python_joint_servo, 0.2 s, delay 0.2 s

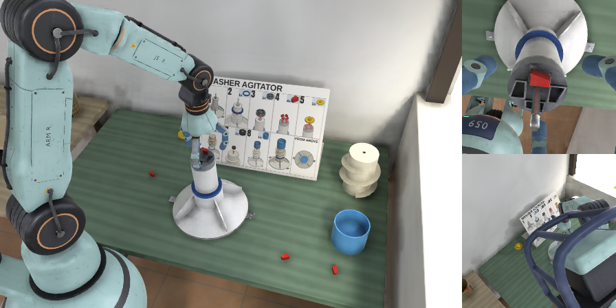R joints 28 11 118 8 45 80, 353 -183 241, 1 3 -100, -39 -92 -3, 94, tips 0 -54 146, 47 28 146, -49 29 146. Torso joints 280. Base. Camera -355 -545 976, 67 27 -69, 31 -95 -7
arm.servo_j([0.493, 0.189, 2.056, 0.135, 0.786, 1.391])
arm.gripper.move(0.094)
arm.move_thumb(0.000, -0.054, 0.146)
arm.move_index(0.047, 0.028, 0.146)
arm.move_middle(-0.049, 0.029, 0.146)
torso.move(0.280)
base.move(0.000, 0.000, 0.000)

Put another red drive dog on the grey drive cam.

arm.servo_j([0.491, 0.174, 2.049, 0.132, 0.807, 1.396])
arm.gripper.move(0.093)
arm.move_thumb(0.000, -0.053, 0.147)
arm.move_middle(-0.047, 0.027, 0.146)
